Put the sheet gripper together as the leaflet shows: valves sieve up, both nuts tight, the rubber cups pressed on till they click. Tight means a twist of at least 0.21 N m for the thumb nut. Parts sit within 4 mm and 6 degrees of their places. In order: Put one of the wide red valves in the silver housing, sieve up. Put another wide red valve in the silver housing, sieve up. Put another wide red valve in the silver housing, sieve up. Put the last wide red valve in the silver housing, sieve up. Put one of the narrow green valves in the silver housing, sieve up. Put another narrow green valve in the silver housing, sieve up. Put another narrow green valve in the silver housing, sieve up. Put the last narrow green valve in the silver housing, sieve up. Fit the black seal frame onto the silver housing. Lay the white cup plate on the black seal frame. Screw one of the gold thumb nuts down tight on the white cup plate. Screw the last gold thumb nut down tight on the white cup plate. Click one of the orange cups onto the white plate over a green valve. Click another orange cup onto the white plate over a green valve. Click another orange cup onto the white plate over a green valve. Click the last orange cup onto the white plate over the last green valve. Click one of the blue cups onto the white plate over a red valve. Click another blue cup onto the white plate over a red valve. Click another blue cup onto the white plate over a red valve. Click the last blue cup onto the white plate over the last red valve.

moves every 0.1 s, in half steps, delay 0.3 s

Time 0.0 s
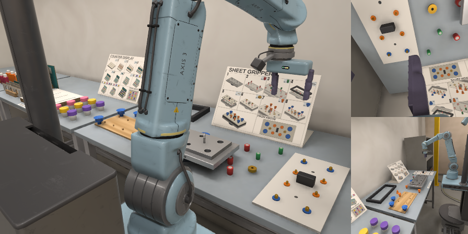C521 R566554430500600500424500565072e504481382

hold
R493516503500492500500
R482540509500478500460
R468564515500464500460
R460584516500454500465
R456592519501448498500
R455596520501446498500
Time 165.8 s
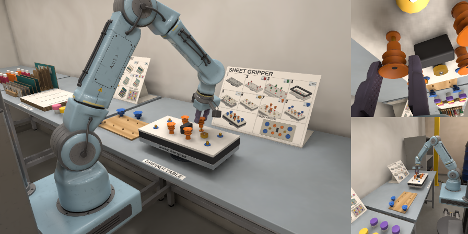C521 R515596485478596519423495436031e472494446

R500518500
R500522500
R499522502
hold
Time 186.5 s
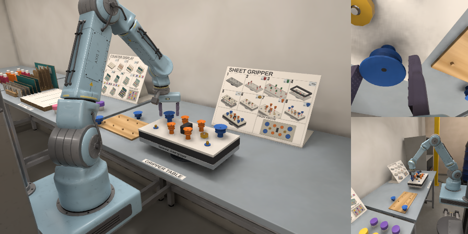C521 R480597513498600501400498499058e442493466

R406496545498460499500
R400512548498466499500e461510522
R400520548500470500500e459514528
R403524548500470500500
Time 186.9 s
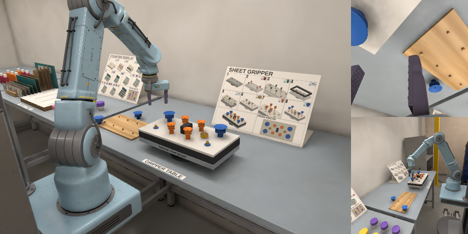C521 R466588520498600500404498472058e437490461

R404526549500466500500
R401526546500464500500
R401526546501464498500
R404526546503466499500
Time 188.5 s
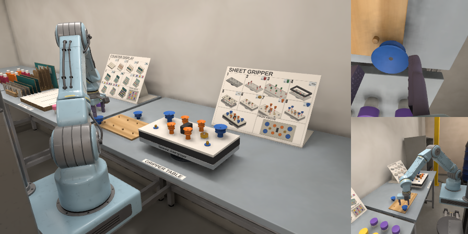C521 R395613556500600499466499406058e409514491

hold
R496518502
R489536505
R489544505
R498540503500500500496
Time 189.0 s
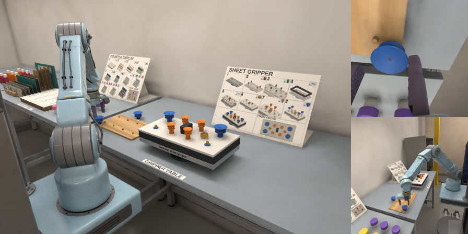C521 R395614555500600500466500406058e409514491

R501524506
R503508507500500500478
R503500507
R503500507
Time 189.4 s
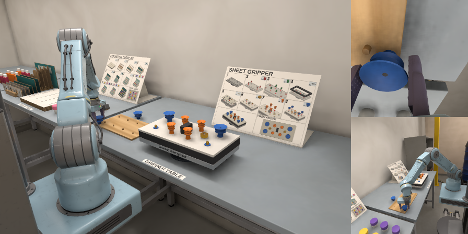C521 R394623556500600499466499406054e407519495

R503500507
R501500506
R502500504
hold
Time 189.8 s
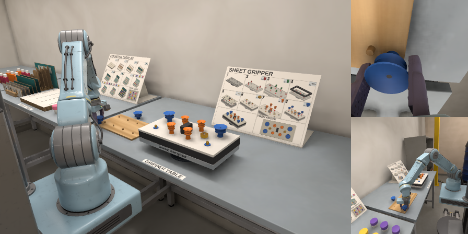C521 R394623558500600500466500406042e408520496

hold
R500500500500500500495
R501496498500502500500
R508480491500508500500
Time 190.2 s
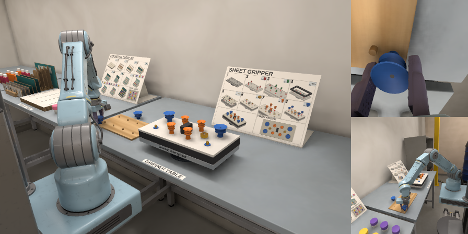C521 R395623558500600500466500406036e408521496

R520462482500514500500
R545456463500518500500
R569462445500520500500
R580468436500520500500
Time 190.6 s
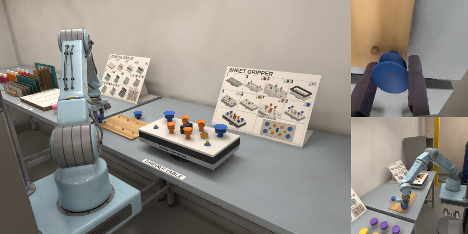C521 R396620557500600500462500408035e408519495

R581472434500516500500
R579474433500514500500
R579474433498516499500
R579474433498518499500e529460450
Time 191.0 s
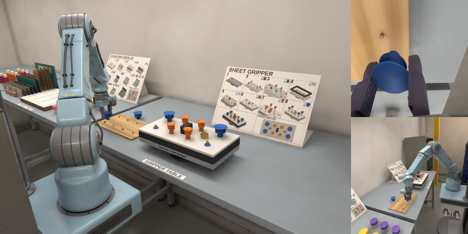C521 R408613547500600500450500413035e415508486

R581476434500518500500e528462449
R581474434500520500500
R581474434498520499500
R581476434498520499500
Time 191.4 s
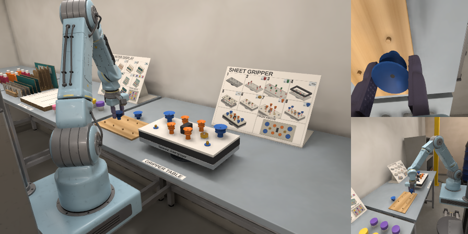C521 R425607532500600500440500420035e423498475

R579476433500520500500
R581476434500518500500
R581476434500514500500
R581478434498514499500
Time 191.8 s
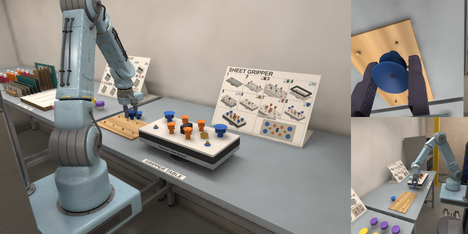C521 R443601517500600500428500430035e430490463

R578484435498518499500
R560500451500520500500
R540512466500518500500
R518512483498510499500
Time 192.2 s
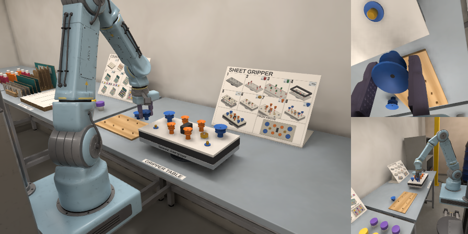C521 R463596501500600500419500441035e436486452

hold
hold
R499500502500500500500
hold
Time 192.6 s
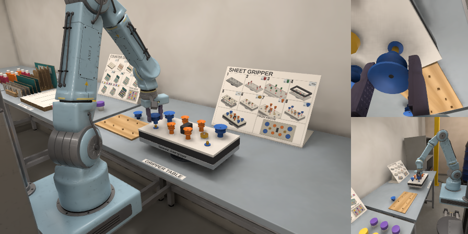C521 R470597494500600500413500450039e439485449

hold
hold
hold
R497500498498500506500
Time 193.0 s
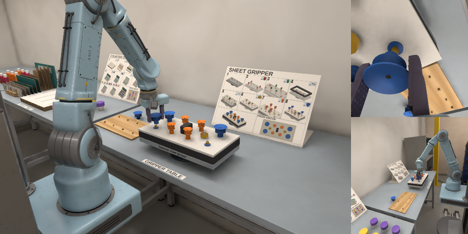C521 R470597494500600500413500450045e439485450

R495502497496500509500
R497504498
R498506499499500502500
R498510499
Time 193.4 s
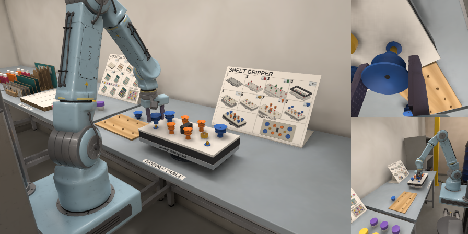C521 R469597494497600499413497450046e440485450

R500514500
R500518500
R500520500
R500518500
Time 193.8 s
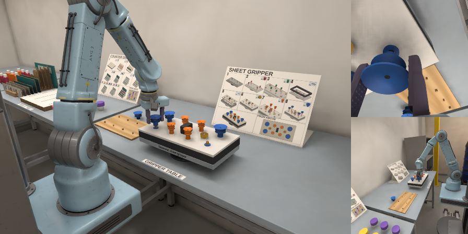C521 R469599494496600498413495450047e441486451

R500518500
R500520500
hold
R500508500
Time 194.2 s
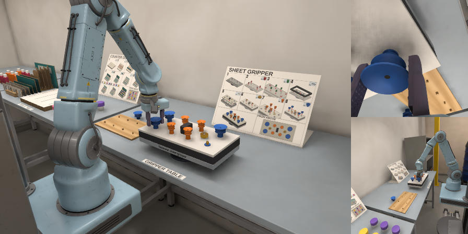C521 R469601494496600498413496450047e442487453

R500496500
R500494500
hold
hold
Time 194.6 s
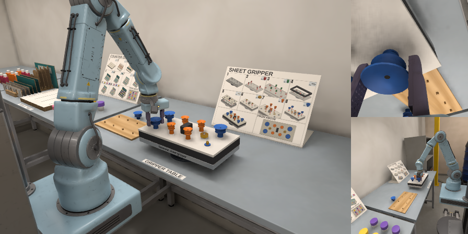C521 R469602494496600498413496450047e441487453

R500496500499500502511
R500498500
R497498498
R493494496
R493474496500502500500
